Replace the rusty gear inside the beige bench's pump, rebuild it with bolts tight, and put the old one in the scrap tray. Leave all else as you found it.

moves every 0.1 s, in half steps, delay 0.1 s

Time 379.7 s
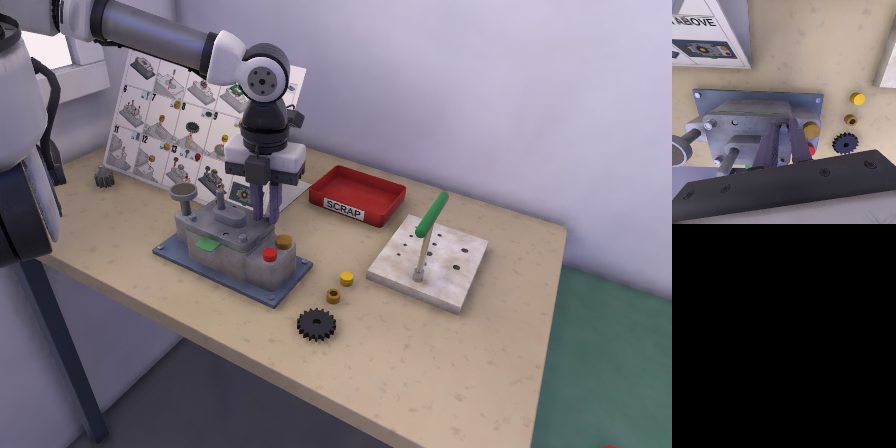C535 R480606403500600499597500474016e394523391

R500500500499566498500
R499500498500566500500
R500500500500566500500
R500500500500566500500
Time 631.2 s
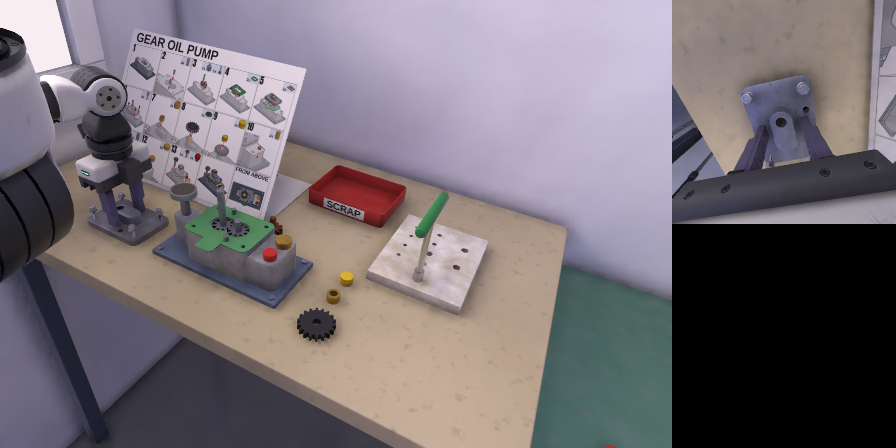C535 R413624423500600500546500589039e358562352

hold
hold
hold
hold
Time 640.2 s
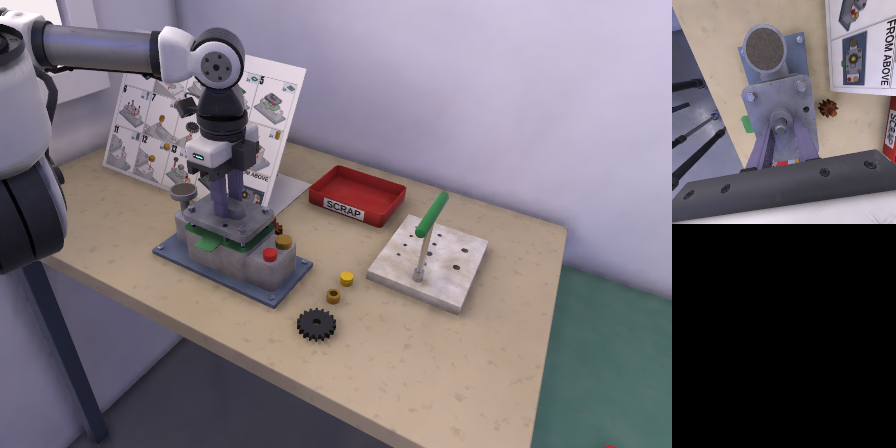C535 R465602402499600500543500590026e378540381

hold
R500502500
R500502500
R499502498
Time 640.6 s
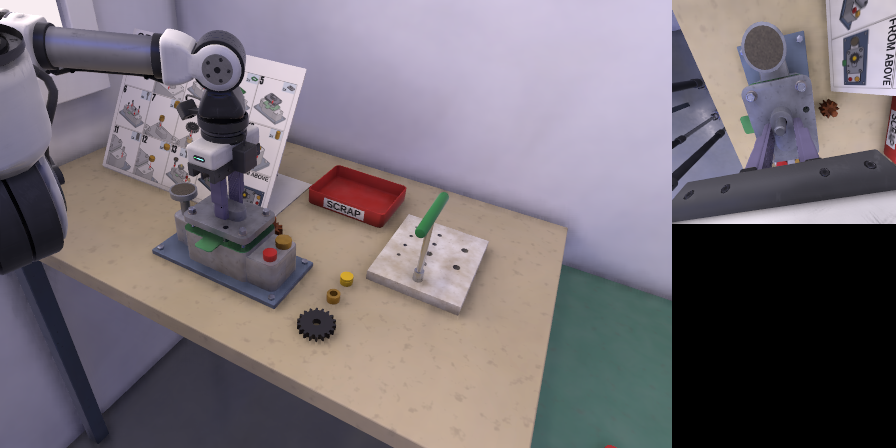C535 R465603402499600500543500590026e378540381

R499502498
R500504500
R500504500
R502504499
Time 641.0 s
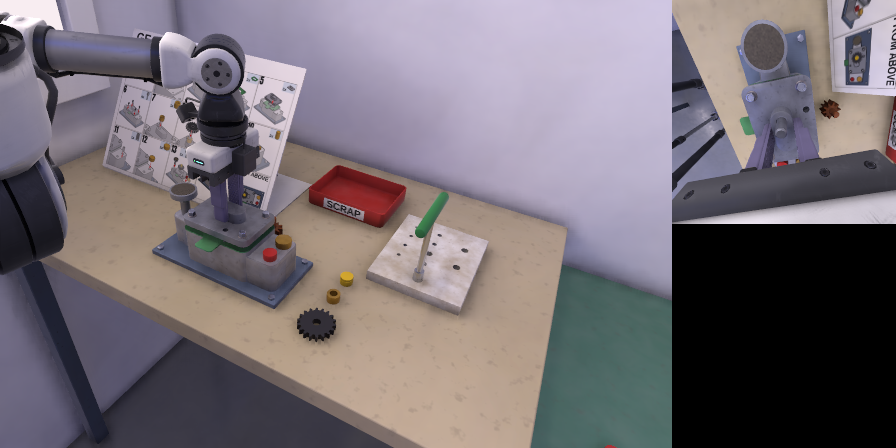C535 R465604402499600500543500590026e378540381

R502504499
R502504499
R500504500
hold
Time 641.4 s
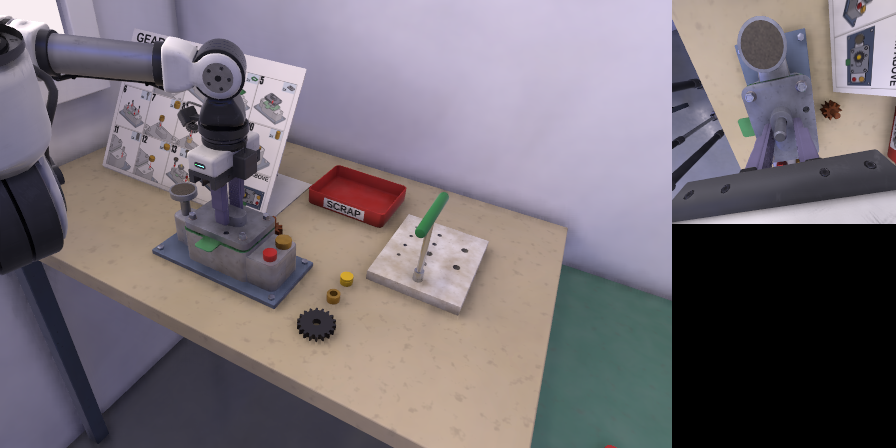C535 R465606402499600500543500590026e378541382

R500502500
R498502501
hold
R497504499
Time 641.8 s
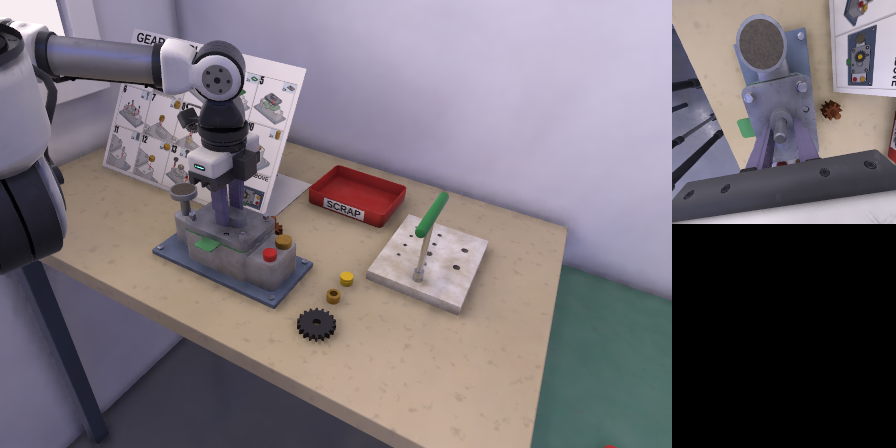C535 R465606402500600500543500590026e378542381

hold
R500498500500500500500
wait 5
R498500501500500500515
R498500501500500500511
hold
hold
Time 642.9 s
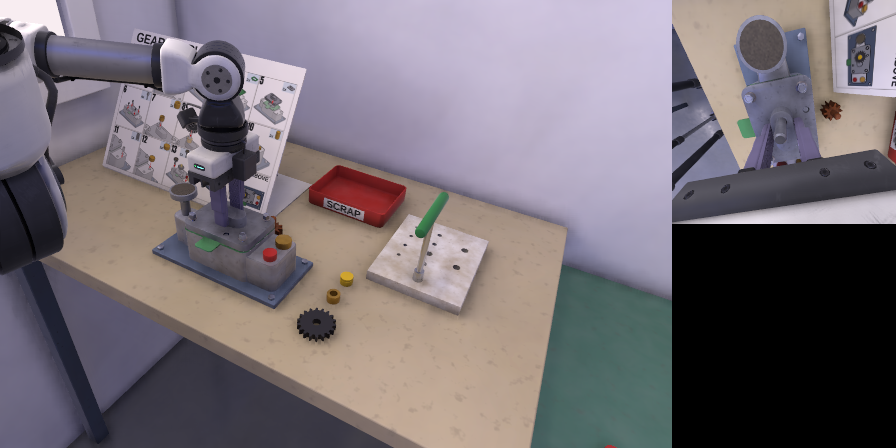C535 R465606402500600500543500590036e378541381

hold
hold
hold
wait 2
R500496500
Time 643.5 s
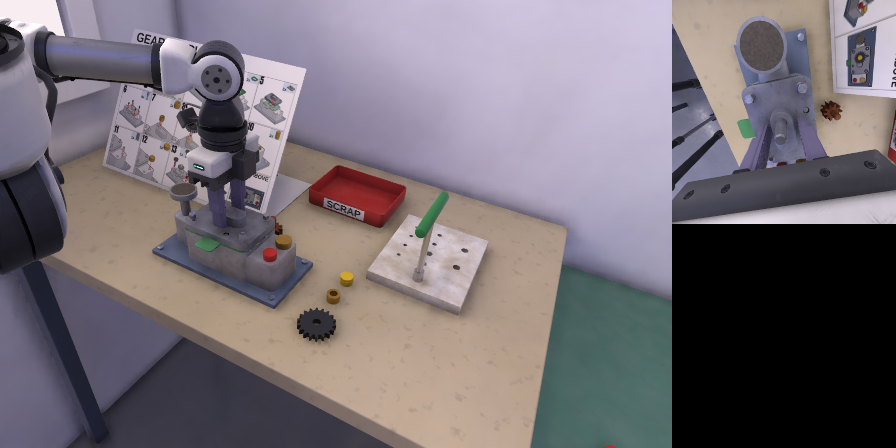C535 R465606402500600500543500590037e378541381

R500492500
R500484500
R502478499500500500503
R506476494
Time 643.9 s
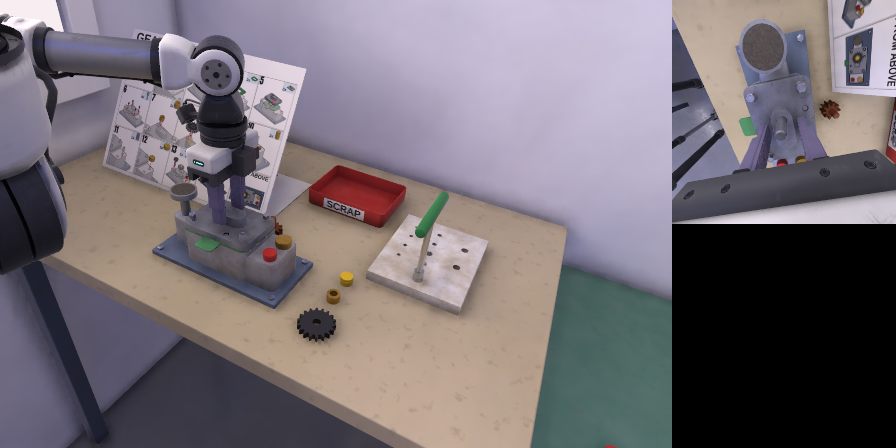C535 R465604402500600500543500590037e378541381

R510478486500500500492
R517486478500502500500
R521492473500504500484
R524496466
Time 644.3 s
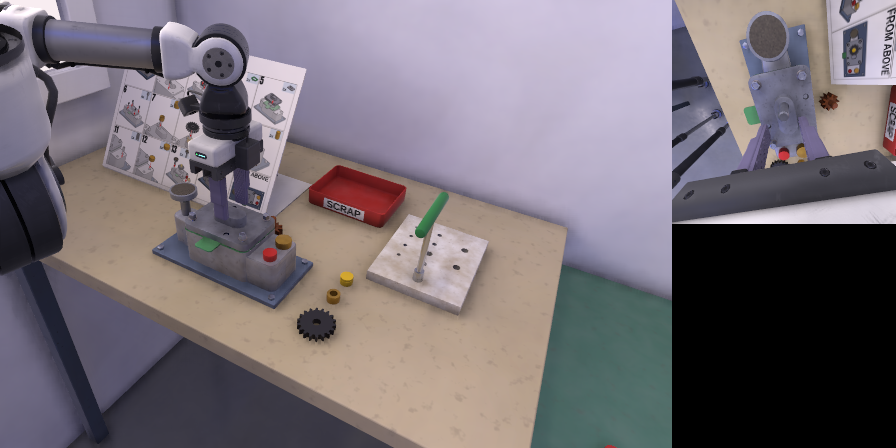C535 R468600399500600500544500590040e379538382

R523496462500502500479
R519502462
R511510465
R505518478
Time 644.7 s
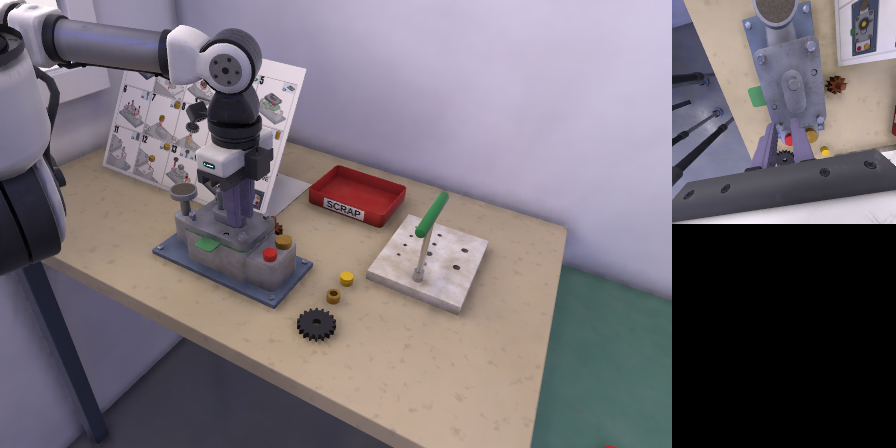C535 R472600391500600501545500589019e382537385

R503520489
R502516499
R500510500
R500506500
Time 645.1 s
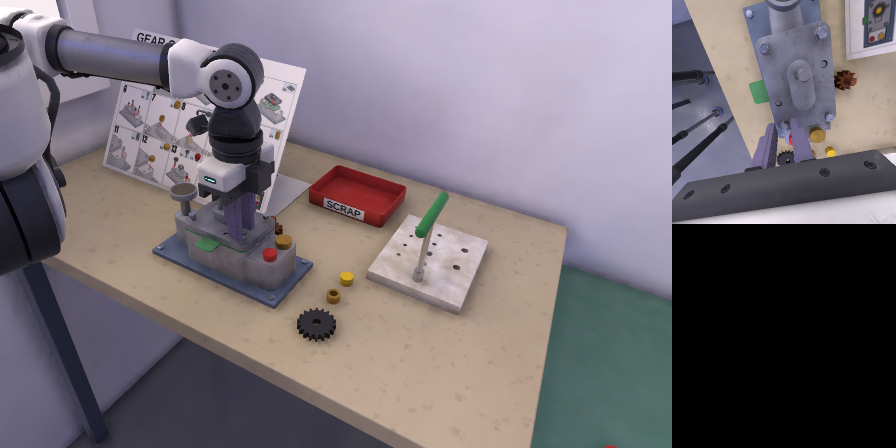C535 R472604389500600500545500589019e382539385

R500506500
R501506502
R501506502
R500506500
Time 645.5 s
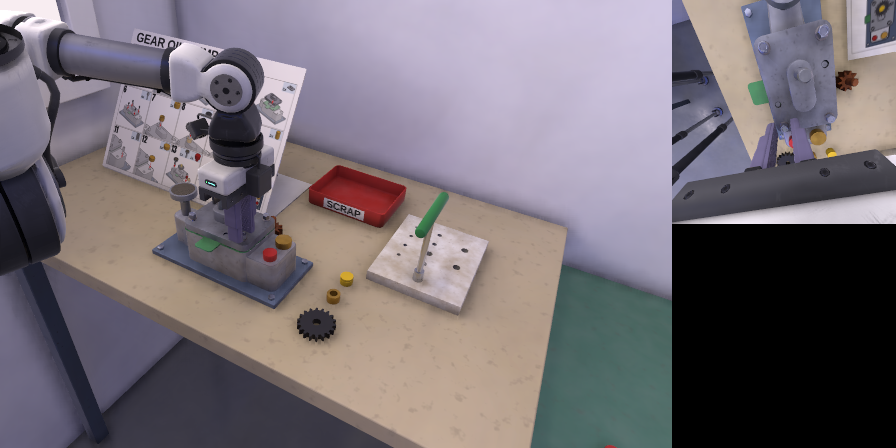C535 R472605389500600500545500589019e382539385

R498504501
R498502501
hold
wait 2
R502500499500500500489
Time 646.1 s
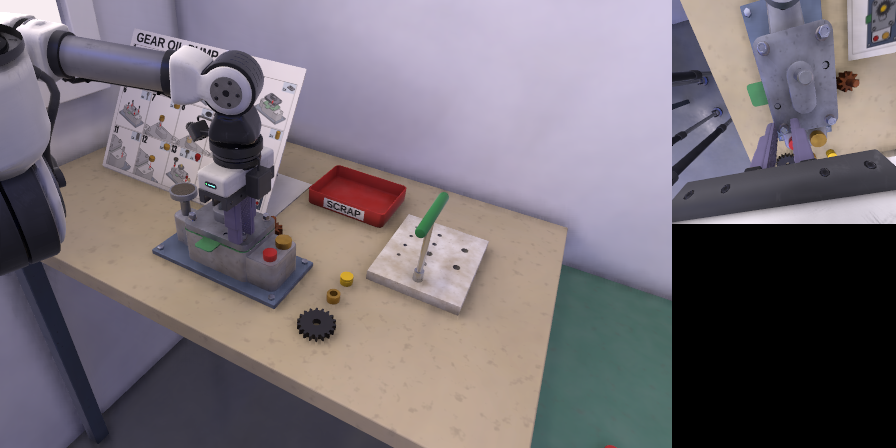C535 R472606390500600500545500589019e382540385

hold
hold
hold
hold
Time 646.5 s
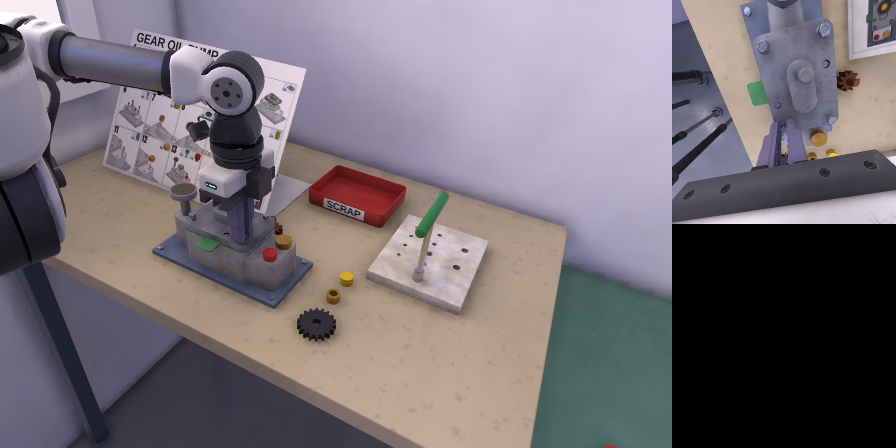C535 R472606389500600500545500589009e383540386

hold
R500500500500500500497
R500502500
R501502502500504500500
R501504502500526500500
R500502500500554500500
R500502500500584500500e500508500
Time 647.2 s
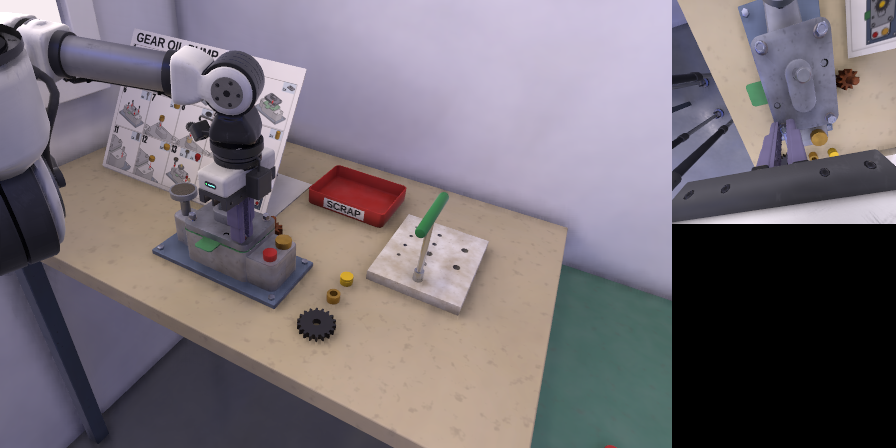C535 R472606389500600500551500586009e383540386

R500502500500602500500
R499502498500612500500
R497502499500614500500
R497502499500614500500
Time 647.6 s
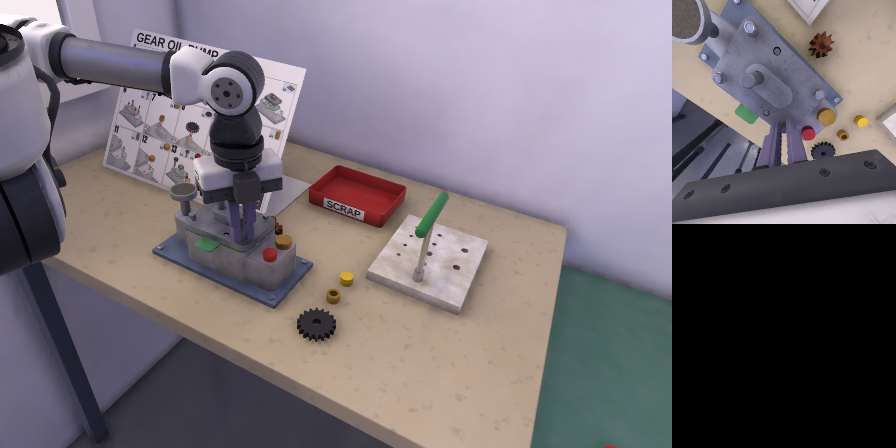C535 R473606390500600500593500537009e383540386

R498502497500612500500e499506498
R498502497500612500500
R498502497499612503500
R498502497499614503500
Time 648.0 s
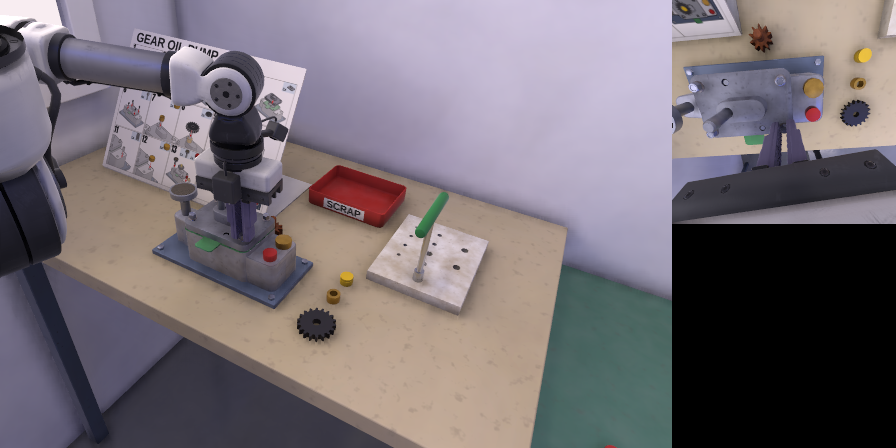C535 R473606390501600501591500459009e382541385

R496502498498614501500
R497502499500612500500
R497502499500612500500e499508498
R497502499501612502500
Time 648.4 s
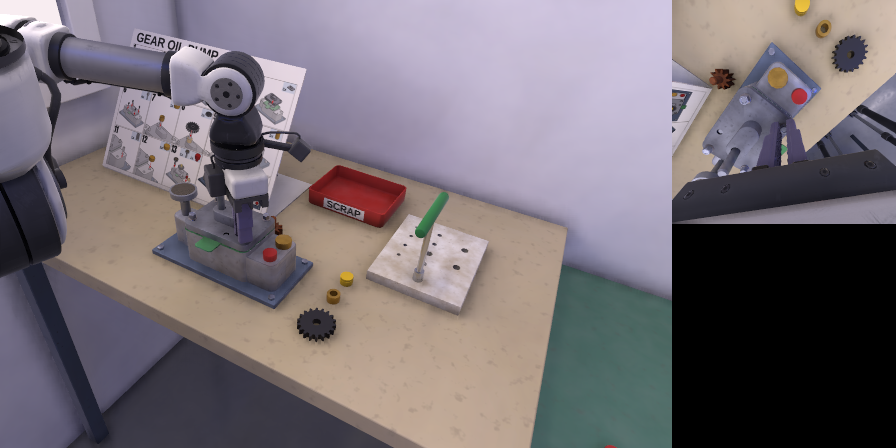C535 R473606390501600500535500406009e382540385

R497502499499614503500
R496504500499614503500
R496504500500612500500
R496502500500612500500
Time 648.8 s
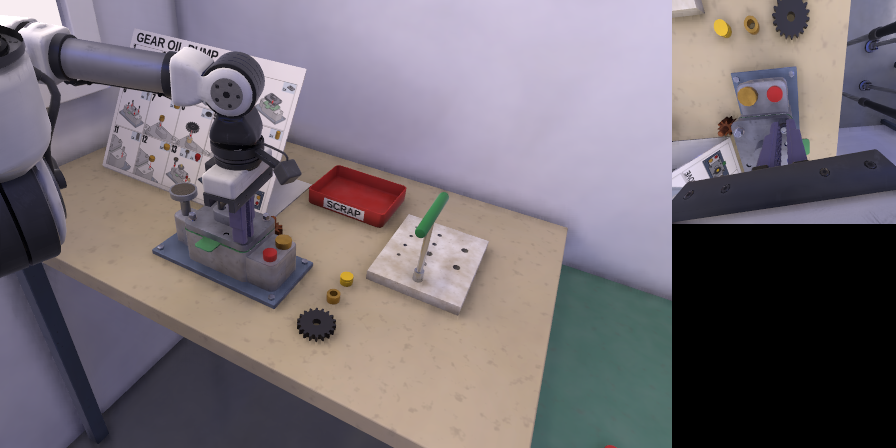C535 R473606389501600500457500410009e383541386

R496502500501612502500e500506500
R498502501501612502500
R498504501501612502500
R498504501501614502500
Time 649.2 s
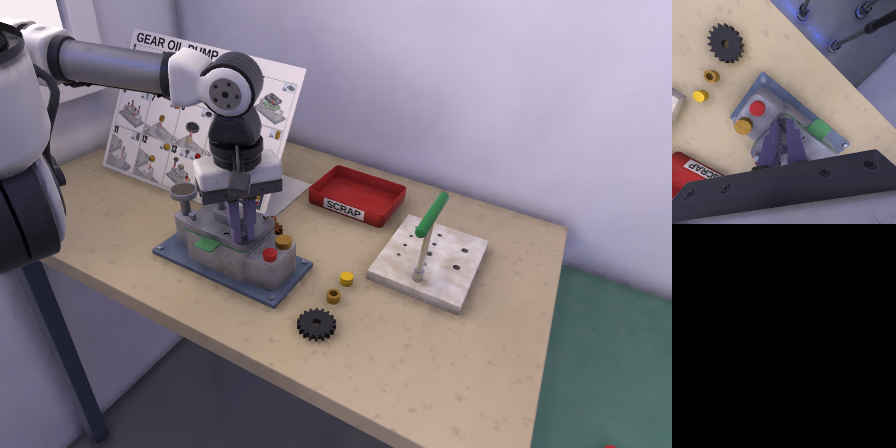C535 R473606389501600500406501466009e382542385

R499504503501614502500
R499504503500612500500e500506500
R498502504500608500500
R498502504500594500500
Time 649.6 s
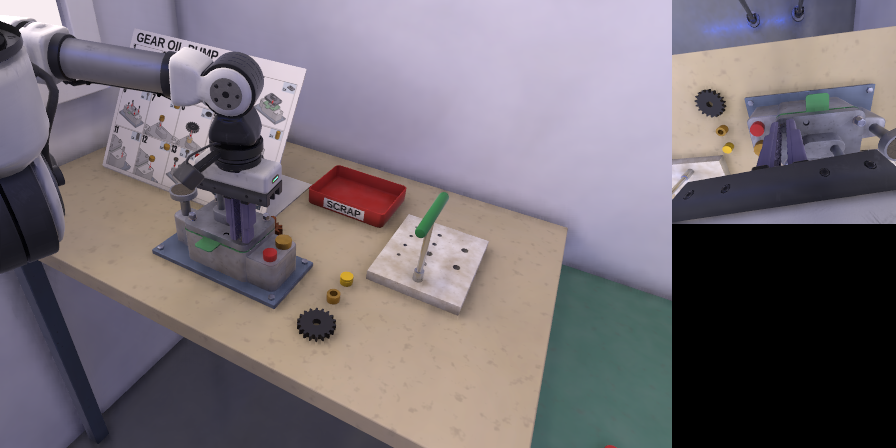C535 R473606389500600500410500544009e382541386

R499500503501574502500
R499500503501544502500
hold
hold
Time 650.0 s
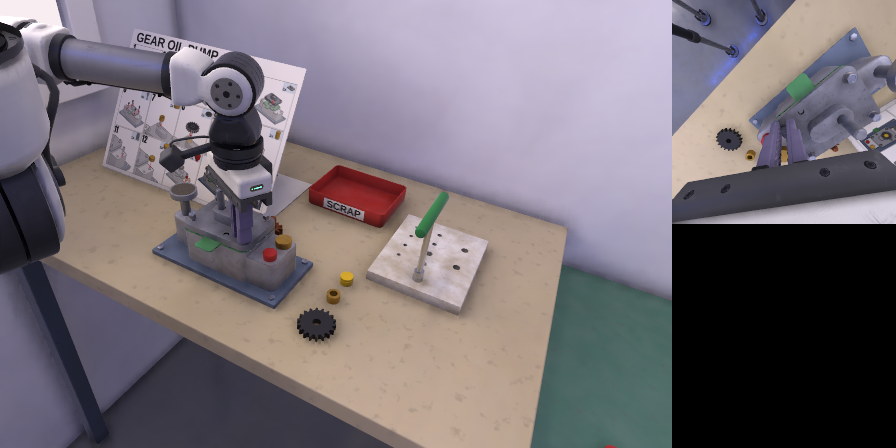C535 R473606389500600500445500583009e383541386

hold
R499500503500498500508
hold
hold
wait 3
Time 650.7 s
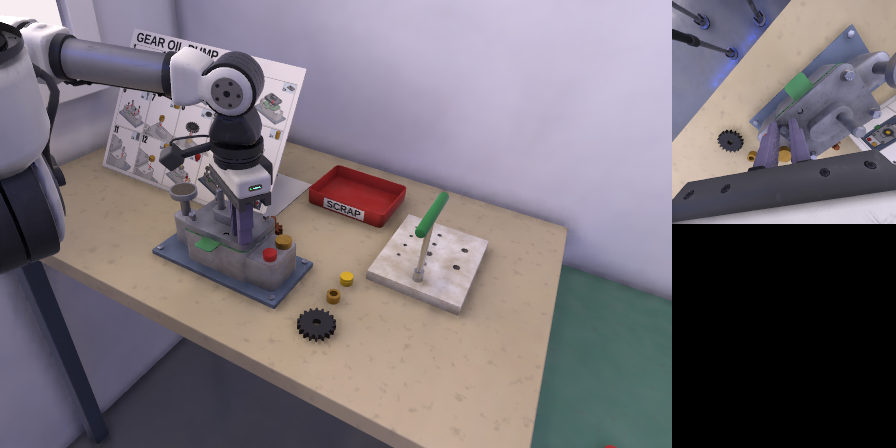C535 R472606389500600499446500584017e382541386

hold
hold
R500500500500486500500
R500500500500460500500
R501500497500432500500e497506499
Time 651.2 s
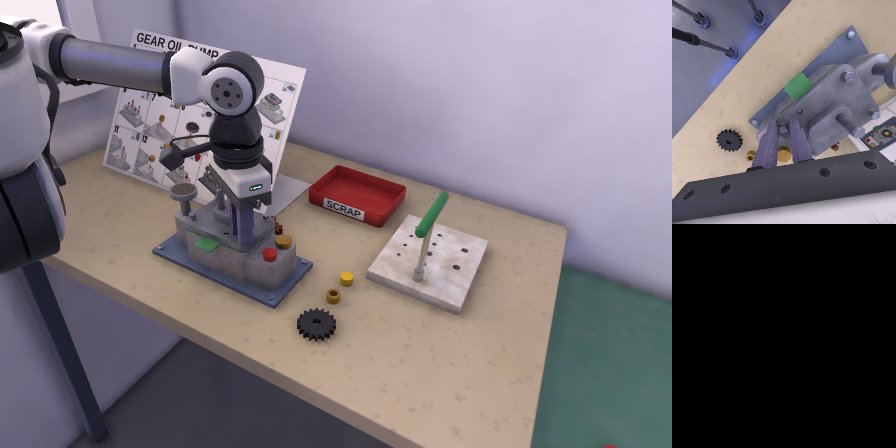C535 R472606389500600500443500582017e382541386

R501500497500408500500
R500500500500394500500
R501500502500388500500
R501500502500386500500
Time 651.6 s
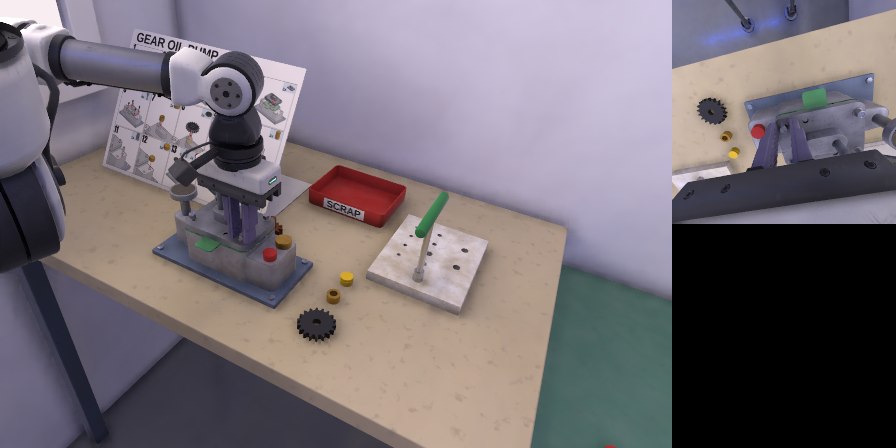C535 R473606389500600499411500545017e382541385

R500500500500386500500e499502498
R500500500500388500500
R500498500500388500500
R500498500500388500500e503498501
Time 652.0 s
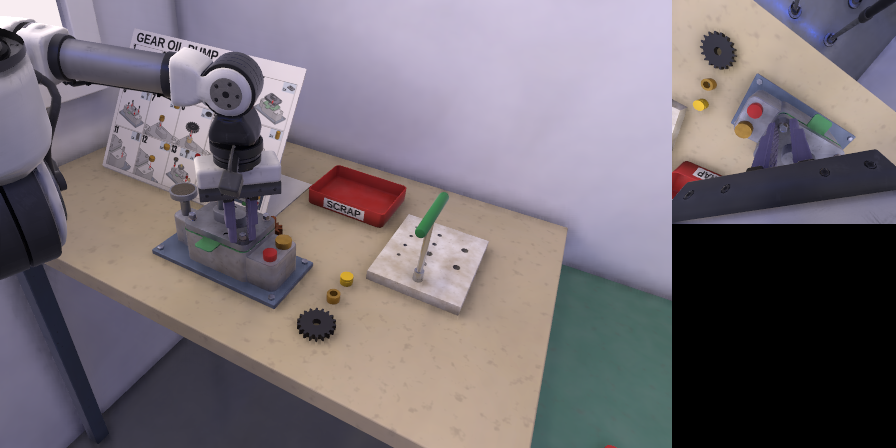C535 R473606389500600499409500459017e382541385

R502500499500388500500
R502502499500388500500
R500502500500388500500
R500500500500386500500e500502500
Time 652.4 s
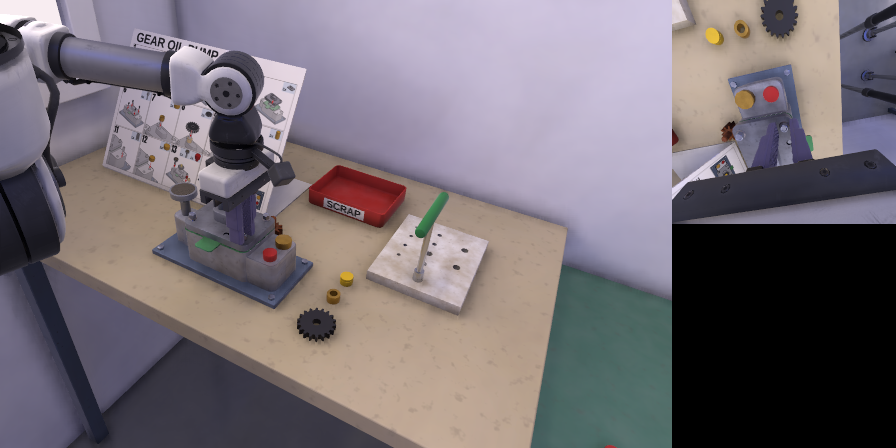C535 R473606389500600500465500406017e383540386

R500498500500386500500
R500500500500388500500
R500500500500388500500
R500500500500388500500e500502500
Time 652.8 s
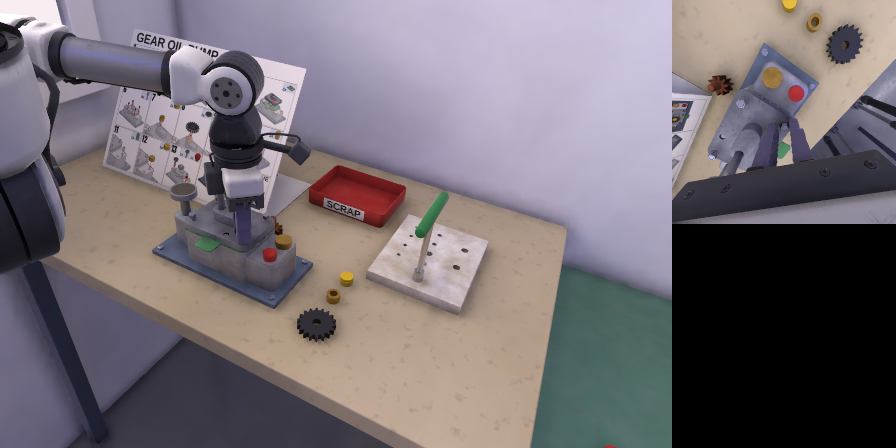C535 R473606389500600500542500409017e383540386

R498500501500388500500
R497500499500388500500
R499500498501386502500
R502500499501386502500e505500504
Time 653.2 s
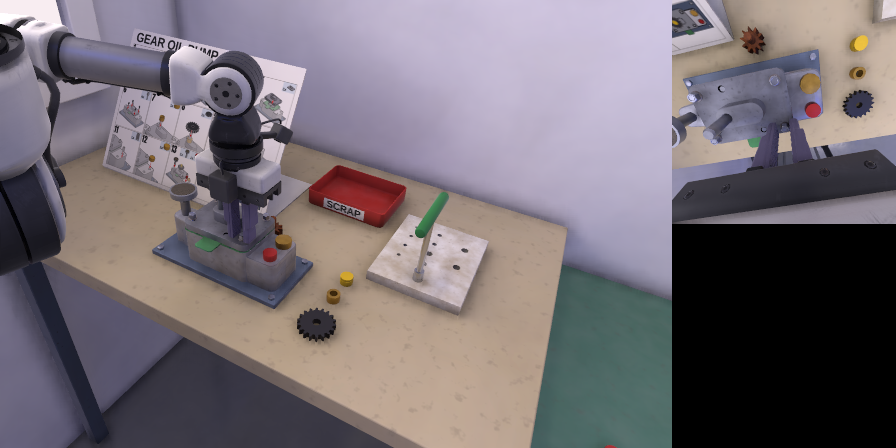C535 R472606390500600500594500466017e382540385

R501500502500388500500
R498500501500388500500
R498500501500388500500
R502502499500396500500
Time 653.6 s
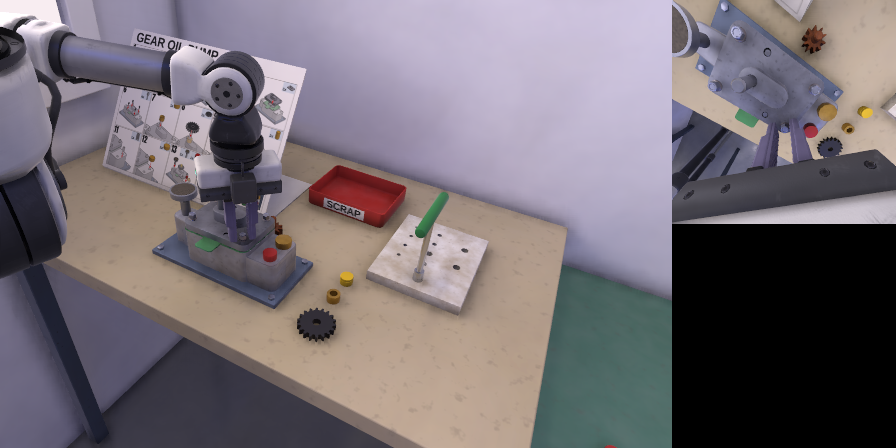C535 R472606389500600500590500544017e383540386

R502502499500414500500e501504502
R500500500500442500500
R500500500500472500500
hold
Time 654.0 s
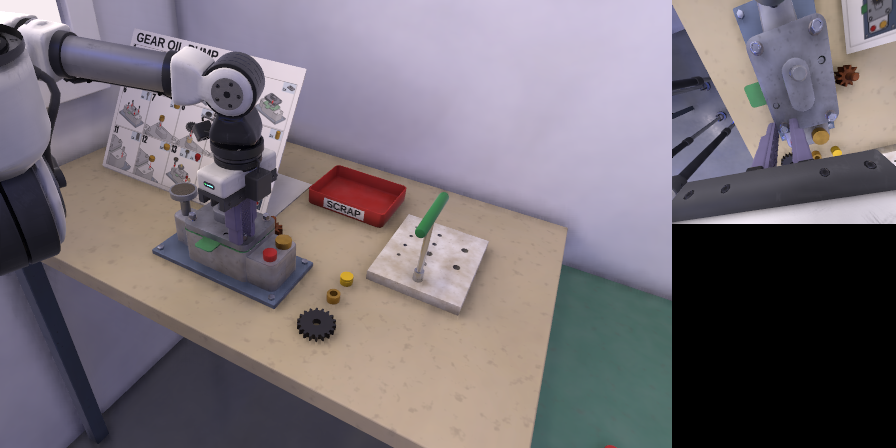C535 R473606389500600500549500587017e383540386

hold
hold
R500500500500500500491
hold
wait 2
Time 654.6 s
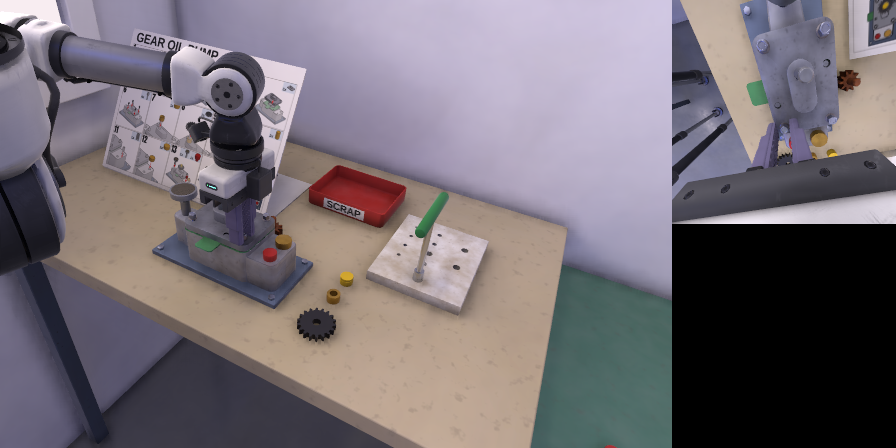C535 R473606389500600500546500589017e383540386

hold
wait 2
R500502500
R500504500500514500500
R498504501500540500500
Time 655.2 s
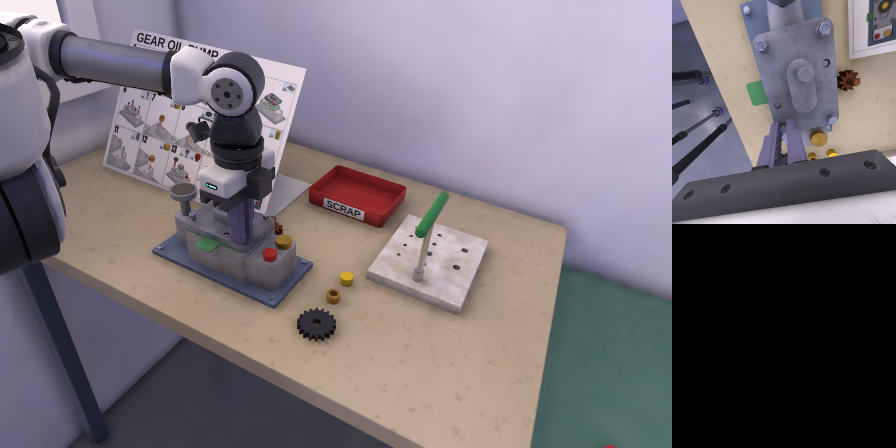C535 R473606389500600500546500589009e383539386

R498504501500570500500
R499504498500594500500
R499502498500608500500
R499502498500612500500e500508500
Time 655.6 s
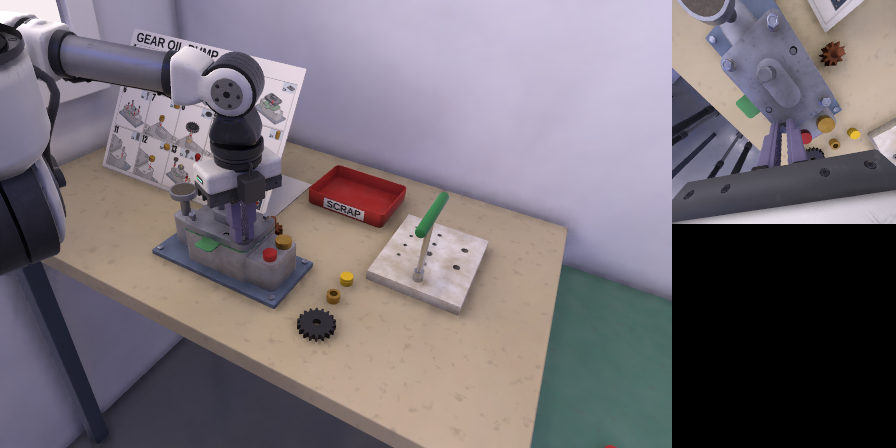C535 R473606389500600500584500554009e383539386

R499502498500614500500
R499502498500614500500
R499502498500614500500
R499502498501614502500
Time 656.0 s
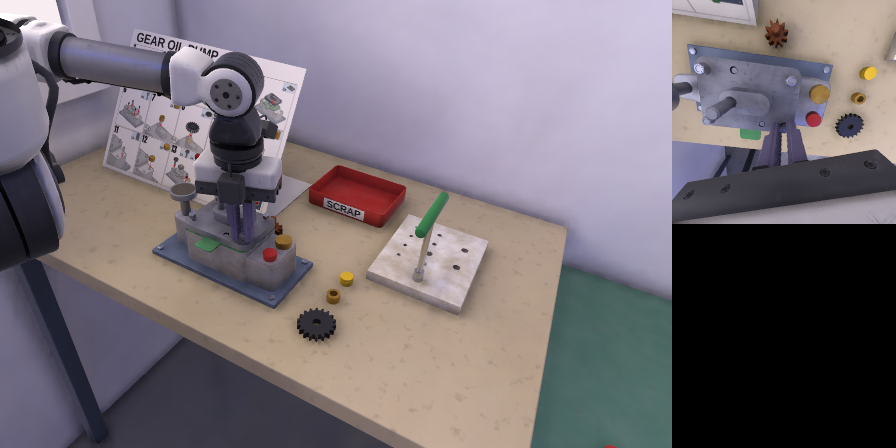C535 R473606390501600500598500479009e383540386

R497502499501614502500e500508500
R498502501498614501500
R498502501498614501500
R498502501500614500500
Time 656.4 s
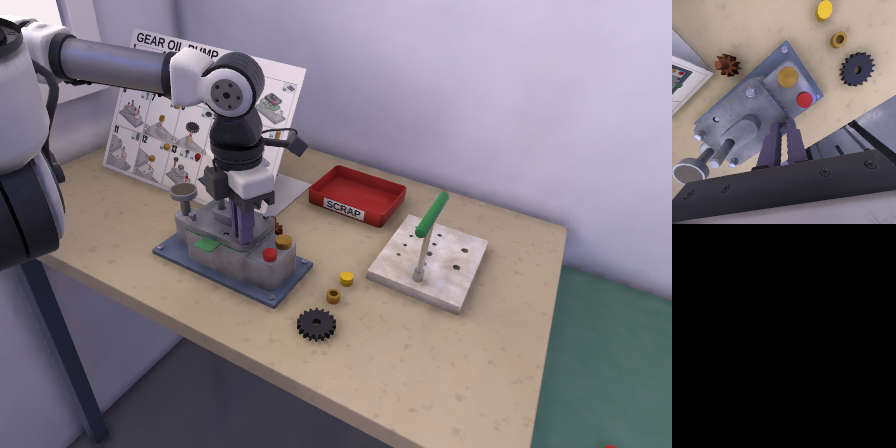C535 R473606389500600500553500415009e383541386

R498500501501614502500
R498500501501614502500e500504500
R498500501500614500500
R497500502500614500500
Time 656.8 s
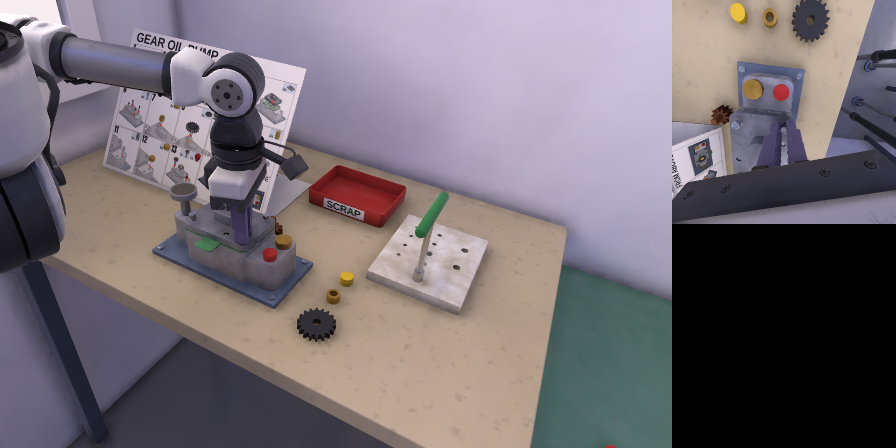C535 R473606389500600500477500403009e383540386

R497500502500614500500
R497500502501614502500
R498500501500614500500
R499500503500614500500
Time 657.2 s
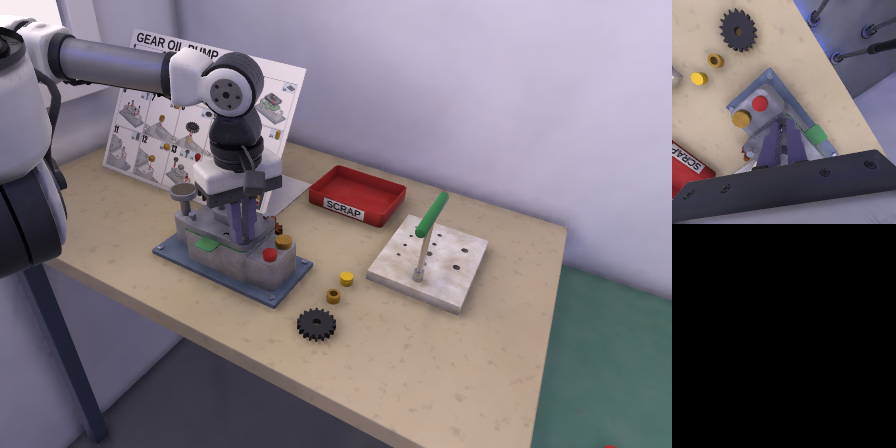C535 R473606389500600500415500448009e382541385

R499500503500614500500
R499500503503614501500
R499500503502614499500
R499500503502614499500
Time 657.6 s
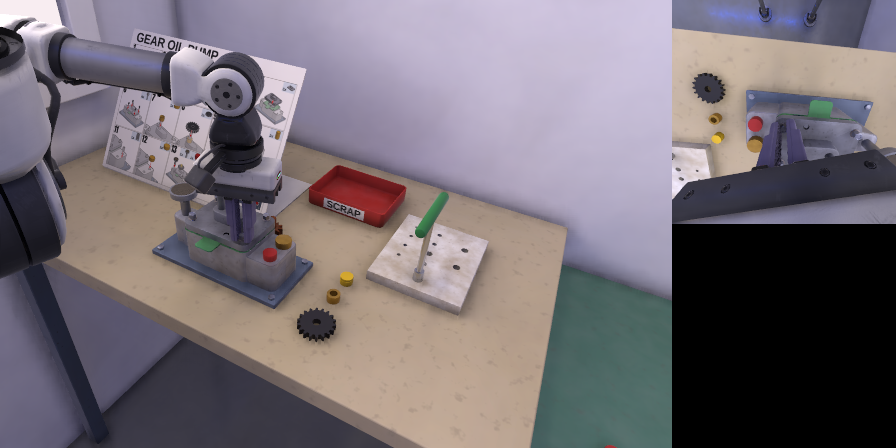C535 R473606389500600499403500525009e382540386

R499500503500604500500e501506502
R499500503501586502500
R499500503500558500500
R501500502502530499500
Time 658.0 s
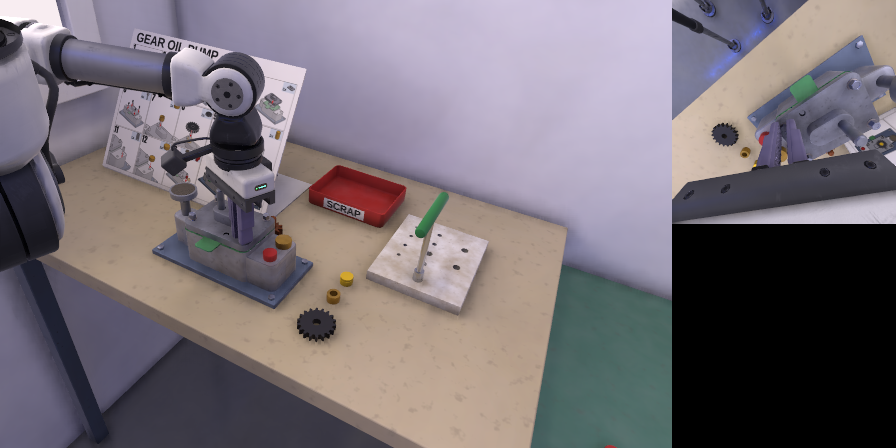C535 R473606389500600499440500580009e383541386

hold
hold
R501500502500498500507
hold
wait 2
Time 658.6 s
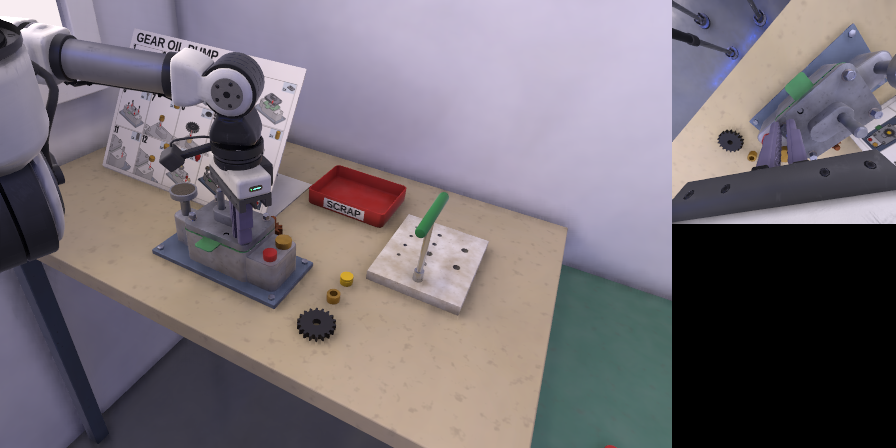C535 R473606389500600499446501584009e383541386

hold
R500500500
hold
R499498498
R499498498500496500500
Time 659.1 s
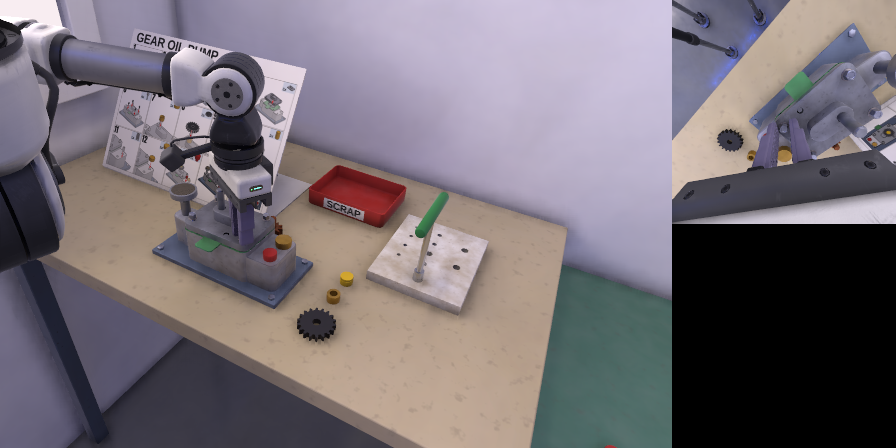C535 R473606389500600499446501584016e383541386

R498498501500474500500
R498500501500446500500
R500500500500418500500
R500500500500400500500
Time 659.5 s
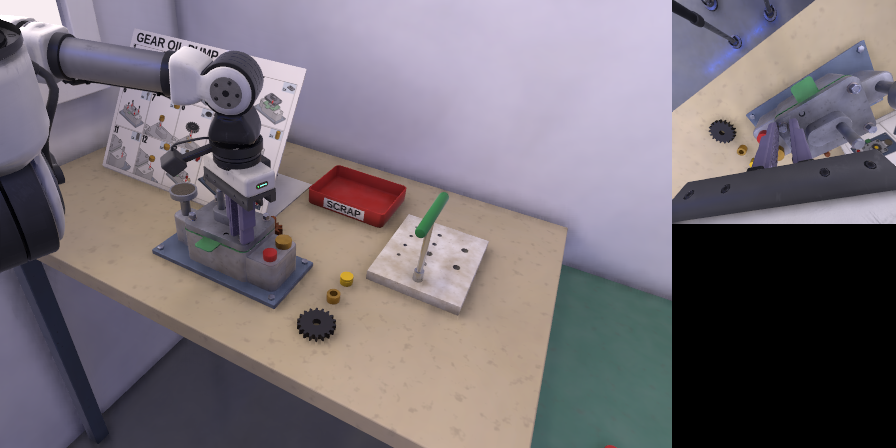C535 R473606389500600500426500568016e382541385

R500500500500390500500e499504498
R500502500500388500500
R502502499500388500500
R502498499500386500500
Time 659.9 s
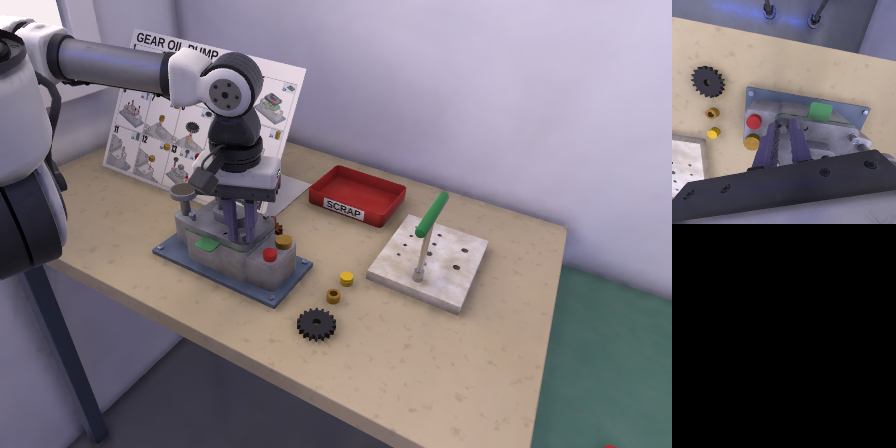C535 R473606389500600500400500498016e382541385

R500500500500386500500e500498500
R498500501500388500500
R498500501500388500500
R500500500500388500500e498502501
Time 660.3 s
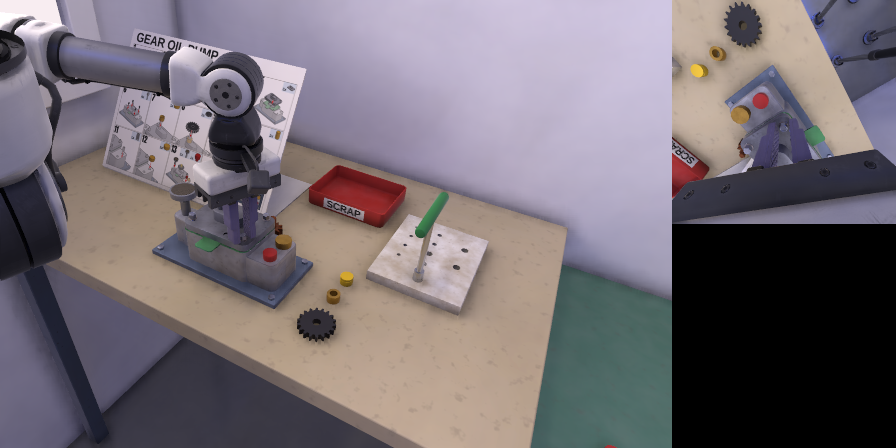C535 R472606390500600500432500427016e382540385

R500500500500388500500
R500500500500388500500
R500502500500386500500
R502500499500386500500
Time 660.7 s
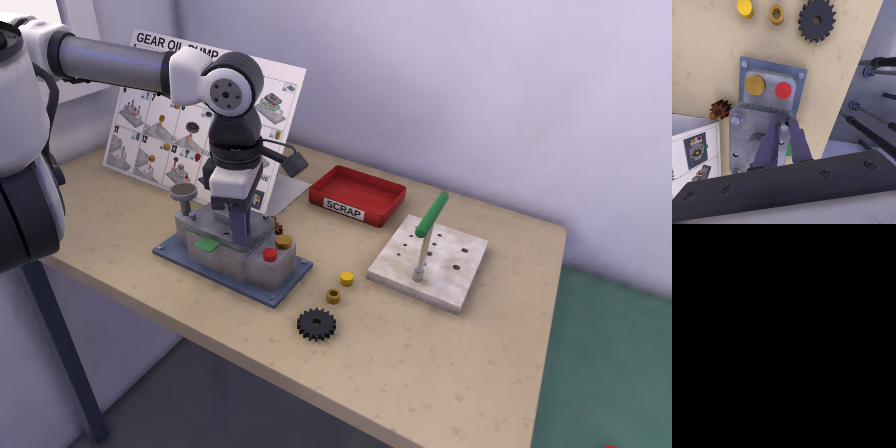C535 R472606390500600500504500400016e382540385

R500500500500388500500
R500500500500388500500e497504499
R498500501500388500500
R498500501500388500500
